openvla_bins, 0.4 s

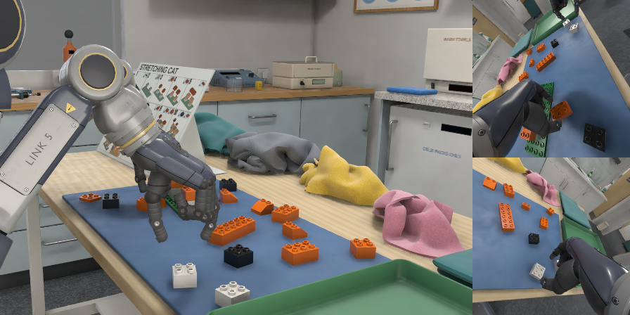R -70 100 720, -2 98 22, 99 -1 16, 27, tips 15 18 124, 15 76 125, 6 44 75, -10 40 66, -22 39 60. L -163 62 1052, -2 98 21, -80 -14 58, 26, tips 15 -18 124, 15 -75 125, 6 -44 75, -10 -40 66, -22 -40 60. Base. Camera 338, 2 -98 -22

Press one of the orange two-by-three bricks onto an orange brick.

128 128 128 128 128 128 73 128 128 128 128 128 128 128 128 128 128 128 128 128 128 128 127 140 131 129 128 127 70 128 128 128 128 128 128 128 128 128 128 128 128 128 128 128 128 128 128
